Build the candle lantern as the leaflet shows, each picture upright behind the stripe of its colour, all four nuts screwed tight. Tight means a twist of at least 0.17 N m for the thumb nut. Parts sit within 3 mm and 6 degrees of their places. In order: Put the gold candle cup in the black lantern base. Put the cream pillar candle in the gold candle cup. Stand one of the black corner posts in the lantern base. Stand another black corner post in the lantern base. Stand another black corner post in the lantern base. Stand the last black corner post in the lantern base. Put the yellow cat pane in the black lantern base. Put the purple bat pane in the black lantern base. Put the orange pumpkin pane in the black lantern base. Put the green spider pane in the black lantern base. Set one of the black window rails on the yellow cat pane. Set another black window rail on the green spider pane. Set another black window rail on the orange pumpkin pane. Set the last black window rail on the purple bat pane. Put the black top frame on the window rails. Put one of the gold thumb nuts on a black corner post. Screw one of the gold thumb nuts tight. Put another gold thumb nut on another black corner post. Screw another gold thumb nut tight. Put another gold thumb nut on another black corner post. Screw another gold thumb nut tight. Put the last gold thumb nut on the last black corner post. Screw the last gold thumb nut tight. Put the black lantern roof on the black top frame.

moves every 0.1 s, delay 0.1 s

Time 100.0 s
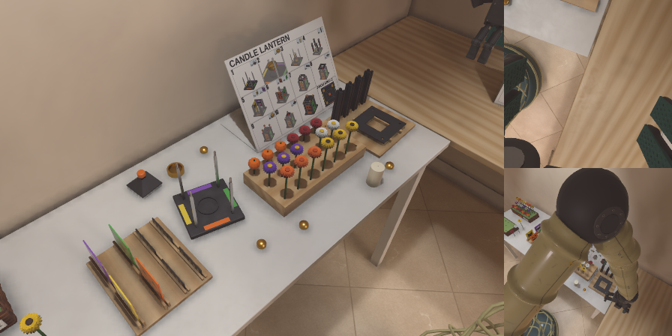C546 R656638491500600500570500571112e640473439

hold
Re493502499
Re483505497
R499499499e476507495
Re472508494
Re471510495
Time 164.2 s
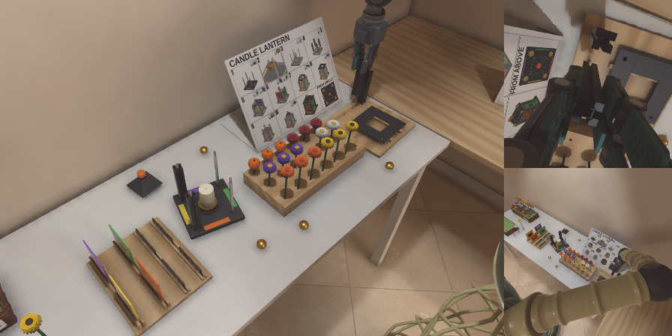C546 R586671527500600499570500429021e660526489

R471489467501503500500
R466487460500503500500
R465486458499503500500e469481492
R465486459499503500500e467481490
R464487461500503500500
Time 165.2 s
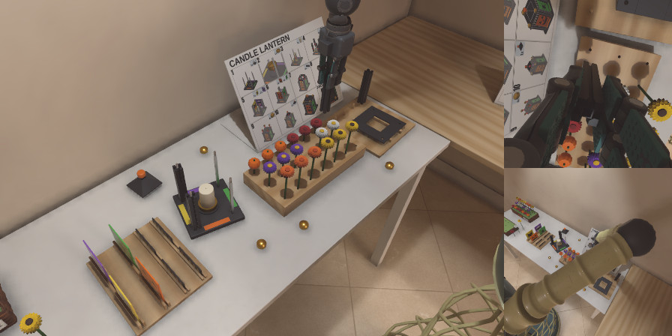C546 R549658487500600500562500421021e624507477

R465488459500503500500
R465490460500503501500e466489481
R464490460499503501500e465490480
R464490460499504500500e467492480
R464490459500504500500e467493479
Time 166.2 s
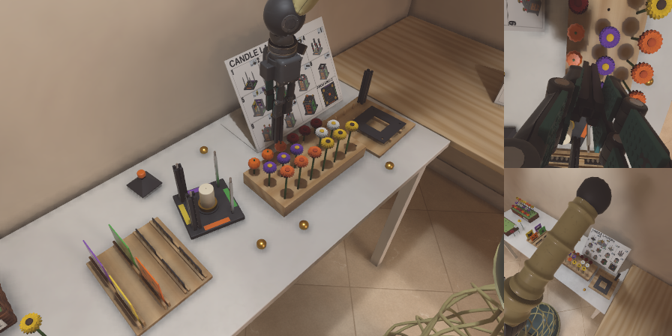C546 R510648441500600501551500414021e586499452

R463490461499503501500
R464490461500504501500
R464493460500504500500
R464497461500503500500e471505473
R474507470
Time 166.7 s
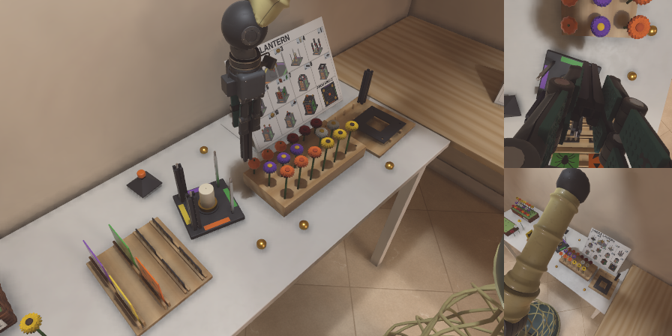C546 R490643420500600500545500411021e571500437

R485514482500501501500
R495512493
R500506499
R501502500
R500502499
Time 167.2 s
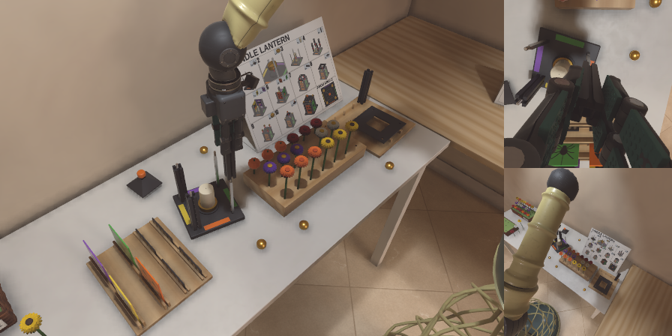C546 R485648413500600500544500410021e565503434

hold
hold
hold
hold
R500500500
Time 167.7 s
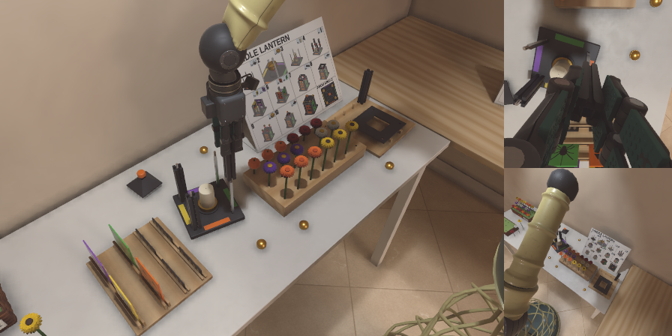C546 R485649412500600500544500410021e565504434

R500502501
R500505501500501500500
R500506500
R500504500
hold
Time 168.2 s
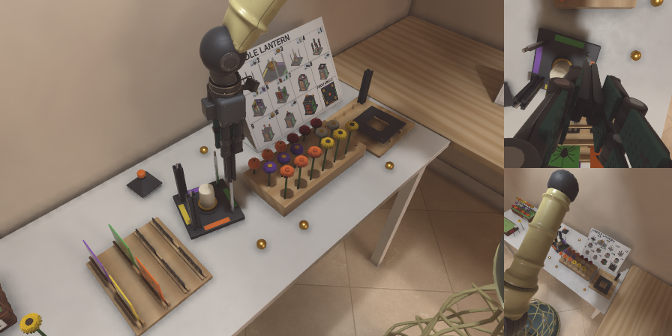C546 R485651413500600500543500410021e564505434

hold
R501512499
R501526499e488515496
R500535500e484521496
R499538501e484525498
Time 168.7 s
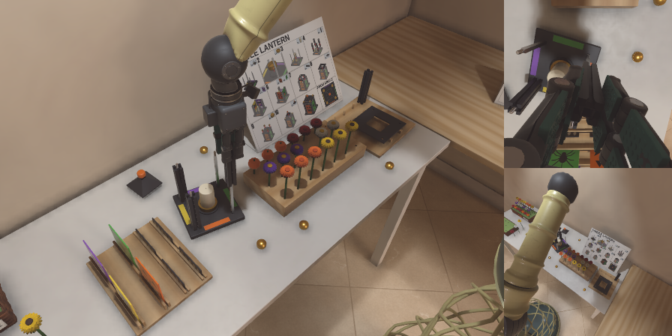C546 R485658413499600500543500410021e560511433

R500540500e484527498
R500540500e484527496
R500538500e485526495
R500535500e488525497
R500525500500499500500e491518497
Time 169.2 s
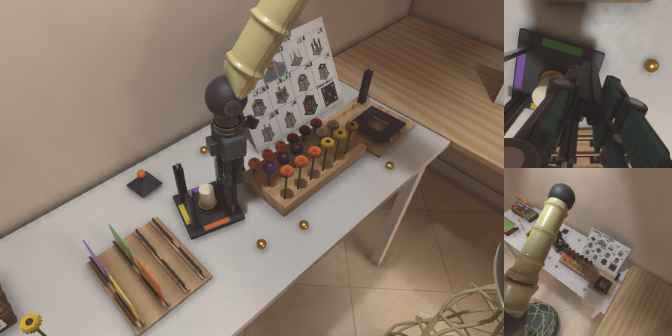C546 R485680412500600500543500410021e552526432

R500515500500499500514e495512499
R500505500
hold
hold
hold
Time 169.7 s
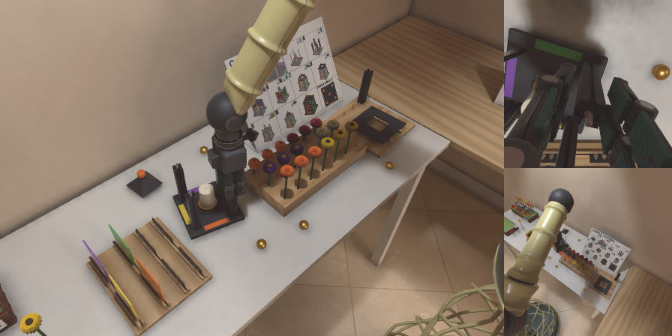C546 R485685413500600500544500410036e551529432

hold
R500487499
R501474500
R505466505
R512467511500499500510e518473509
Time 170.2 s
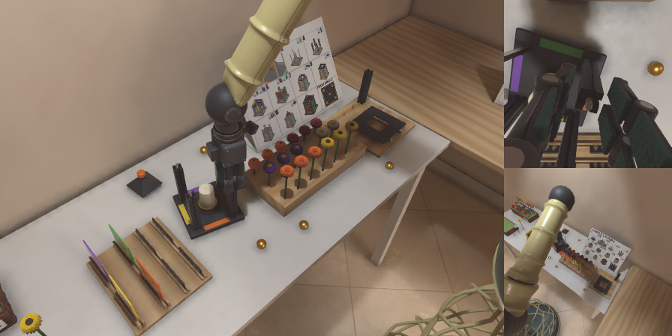C546 R486676413500600500544500410036e555522433

R522476524500498500500e523476516
R532489535500498500500e528484525
R538496541499497500500e531489530
R538497542499497499500e531492530
R538499540500497499500
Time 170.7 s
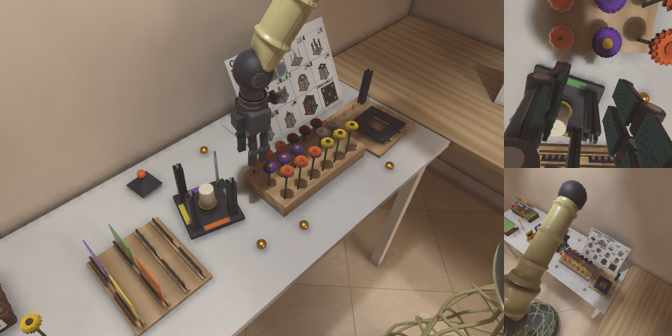C546 R502669432499600499548500412046e570512446

R537500538501497500500
R536500538500497500500
R534501539500497499500e532499526
R535501541500497499500e532500524
R535500540500497499500e534500524
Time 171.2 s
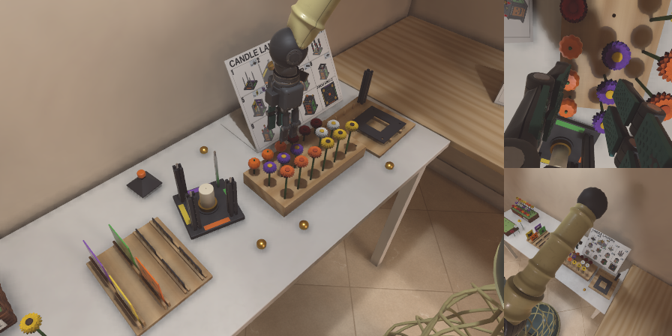C546 R521669454499600500553500415046e587511461

R536501540500497499500e537501524
R537501540501497500500
R538500540501497500500
R537498540500497500500
R537499540500497500500e543504520
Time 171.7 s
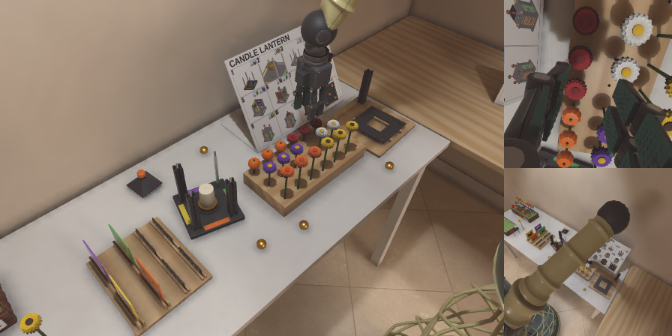C546 R541669476499600500558500419046e610513474

R538500541500497499500e540503516
R537501540500497499500
R537501539501497500500
R537500539501497500500
R537500539500497499500e540508511
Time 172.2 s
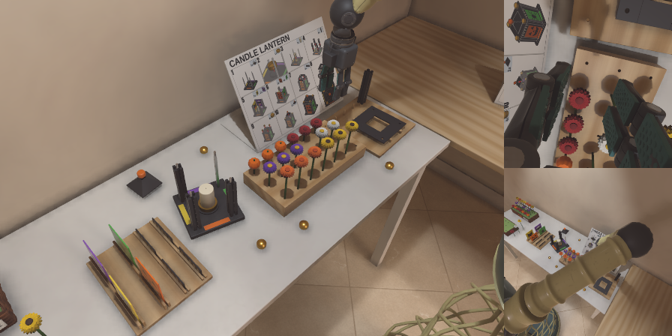C546 R562670498499600500563500422046e634517483

R537500539500497499500e539509509
R536500538501497500500e539510508
R536500539501497500500e538510506
R535500539500497500500e535512505
R535500539500497499500
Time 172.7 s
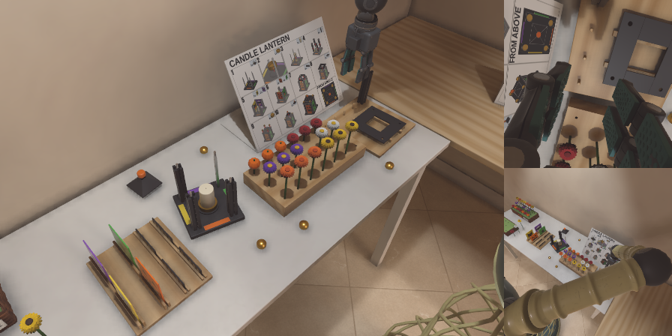C546 R582670520499600499568500426046e655523488

R535499539501497499500
R530499534501498500500
R523499526
R513498514500499500500
hold
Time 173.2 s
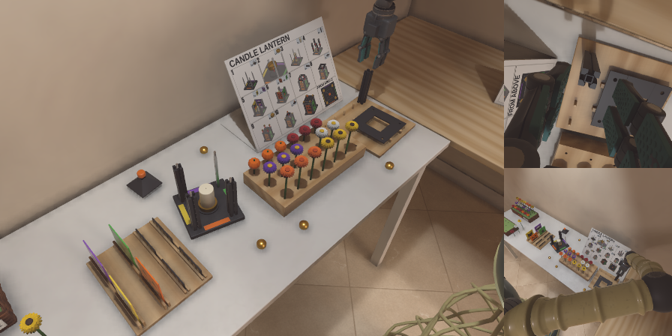C546 R596670537499600499570500429046e670529489

R499499499501500499500
hold
hold
hold
R500500500
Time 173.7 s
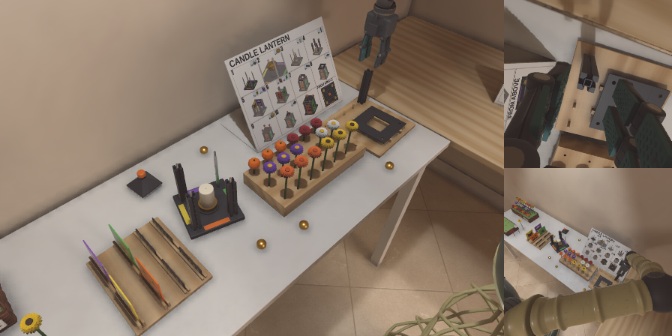C546 R596670537500600500570500429046e669529489

R500506500500500500491
R499516499500499500500
R499523499e488513505
R500525499e488511504
R500524499
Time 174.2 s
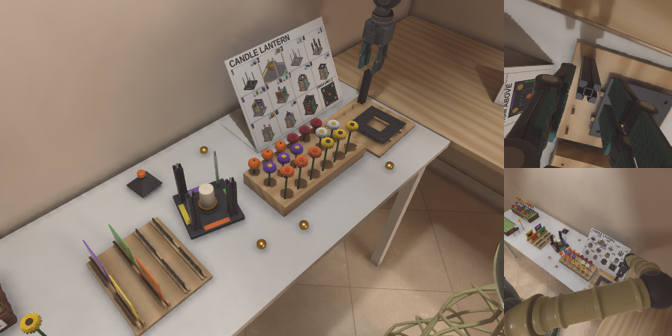C546 R596679537500600500571499429037e665534491

R499522499
R499515499
hold
R500500499
hold
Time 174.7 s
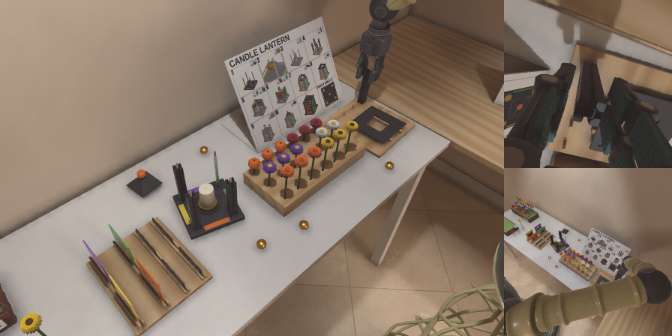C546 R595686537500600500571500429037e662538492

R500499499500500500464
hold
hold
hold
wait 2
R500491499
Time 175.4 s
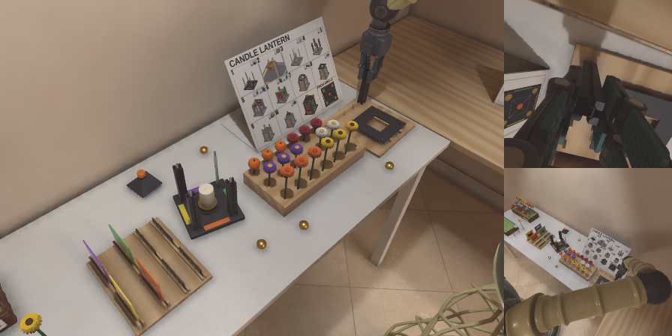C546 R596686537500600500571500429021e662538492

R500482498
R500475498
R500473498
R499475499e507484495
R499480499
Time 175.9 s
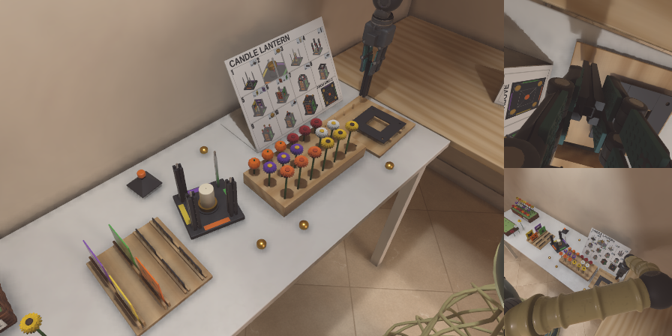C546 R596675536500600500571500429021e667531490

R499488499
hold
hold
hold
R490496492
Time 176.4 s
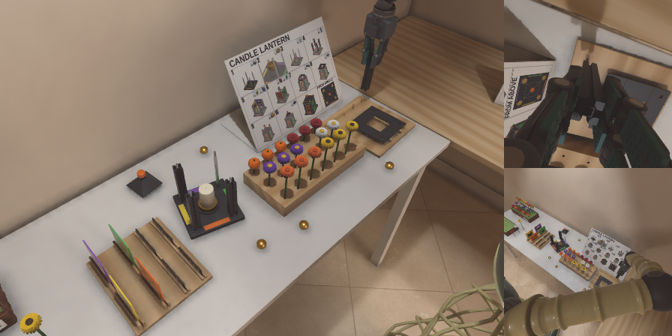C546 R596671536500600500571500429021e668529490

R478493484500502500500
R467491475501503500500
R462490468500503500500e469484496
R459488465500503500500e466483495
R458488466500503500500e466484494
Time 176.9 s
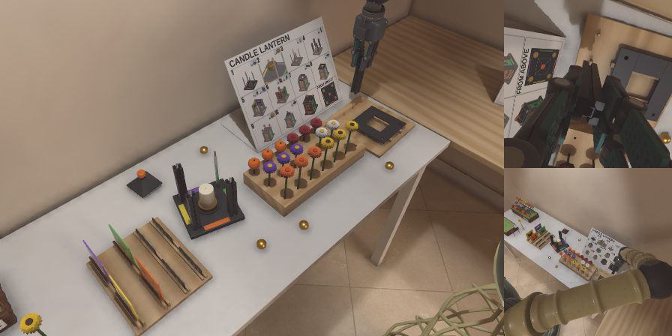C546 R581667525500600500568500426021e654522488

R459489467500503500500e466486493
R460490467499503500500e466487492
R460490467499503500500
R459489467500503500500
R459490467500503500500
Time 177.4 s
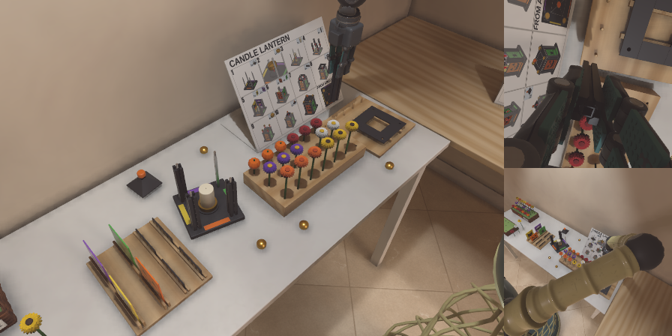C546 R559662506501600500563500423021e635515483

R460491468500503501500e465490488
R461491468500503501500e465490487
R461490468500503500500e466491486
R460490468500503500500e466493485
R458490468500503500500e465495484
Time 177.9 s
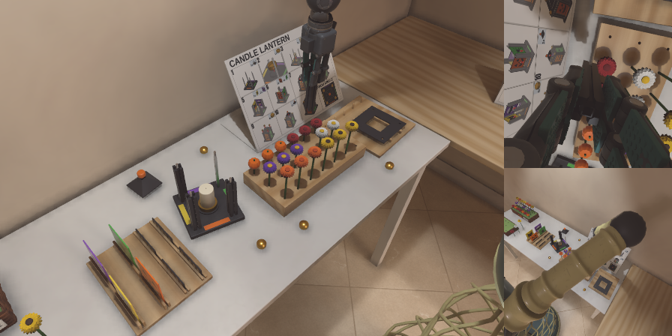C546 R537657489500600500559500419021e615510475

R458490467500503500500e466495483
R459491467499503501500e467496483
R460491468500503501500
R460489469500503500500
R460489468500503500500
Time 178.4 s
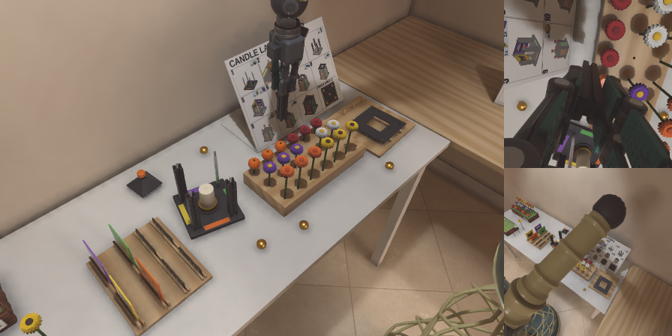C546 R515652471500600500554500416021e596508465

R461489467500503501500e470497479
R461489466500503501500e470497477
R460489466500503500500e470500478
R459490467500503500500e470502478
R459491468500503501500e471503477
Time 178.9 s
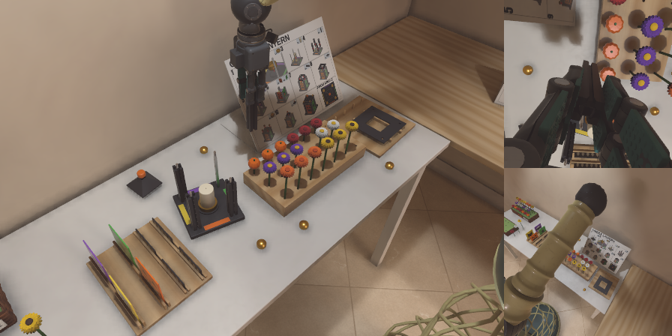C546 R493646452500600500549500413021e580507453

R459492466500504501500e471506477
R461495467500503500500e472508477
R472504476500502500500e476510482
R484514486
R494513495
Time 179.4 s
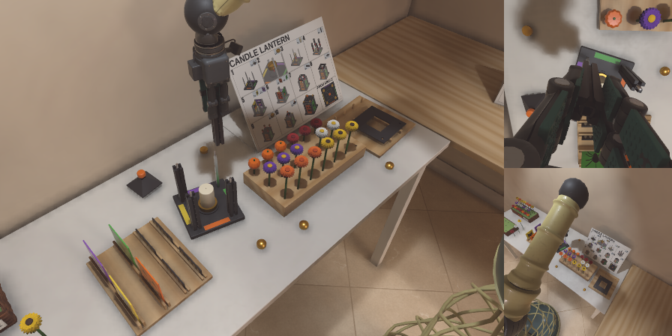C546 R474645437501600500544500410021e566512442

R498507499
R500502500
R500501499
hold
R500501500
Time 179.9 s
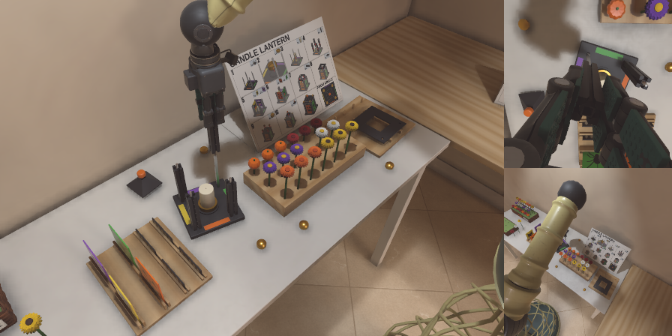C546 R473649436500600500544500410021e565514442

hold
hold
hold
R500501499500501500500
R500504499
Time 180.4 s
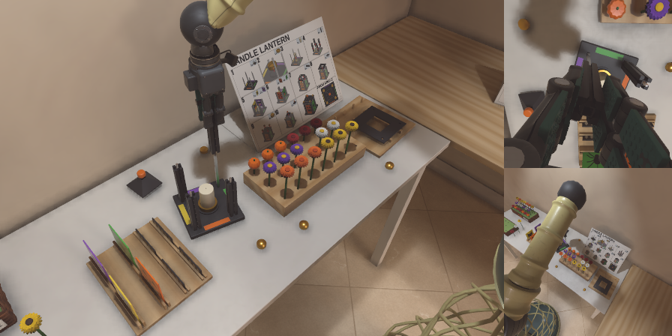C546 R473649436500600500543500410021e565514442

R500505499
R500503500
R500501500
hold
hold
R500512500
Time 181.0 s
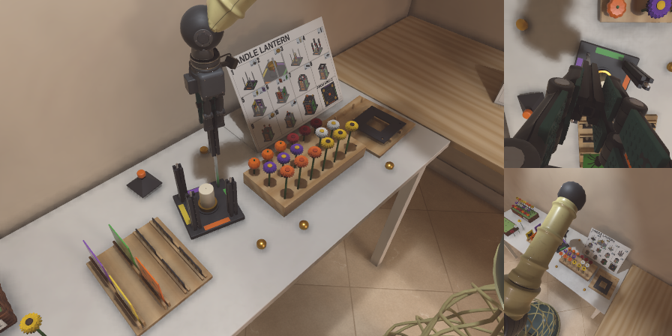C546 R473651436500600500543500410021e565515442

R501525500
R501535500e489521499
R500539500e487524498
R500541499e487528499
R500540499e488527498
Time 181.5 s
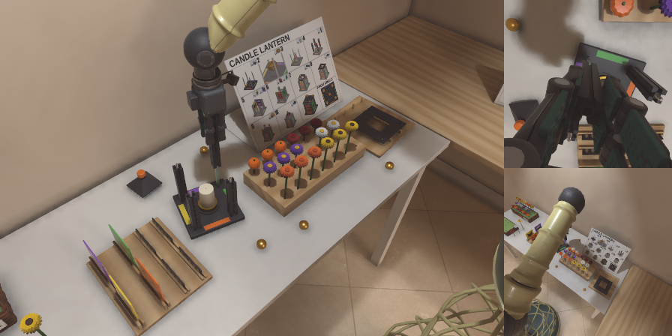C546 R473667436500600500543500410021e559527442

R500538500e489526498
R500534501e491526500
R501525500e495518500
R501515500500499501514e497509499
R500506499e498504499
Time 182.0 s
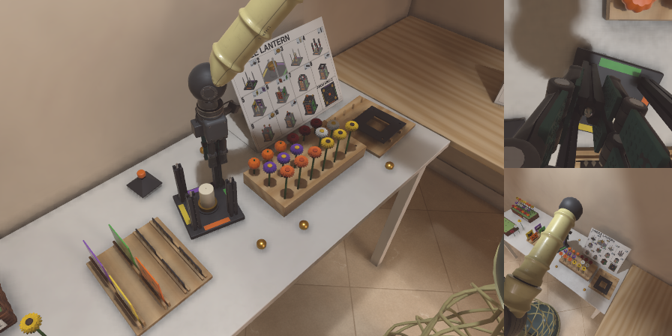C546 R473685436500600500543500410022e555539442

R500501499
hold
hold
hold
R500484499
R499468499
